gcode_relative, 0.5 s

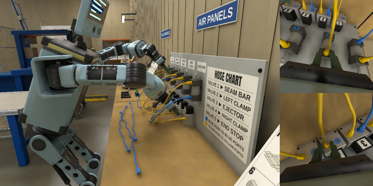R 668 -42 59, 64 20 -74, 0 96 26, 25. L 671 205 290, 65 -2 -76, 3 100 0, 25. Base. Camera 332 -1044 466, 10 96 -26, 99 -11 -3

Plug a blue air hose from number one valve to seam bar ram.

T1 G91 G1 X-46.7 Y-45.2 Z37.6 A-0.5 B0.4 C-2.3 S25.4
T2 G91 G1 X-30.2 Y2.2 Z29.2 A0.0 B0.5 C3.3 S25.4
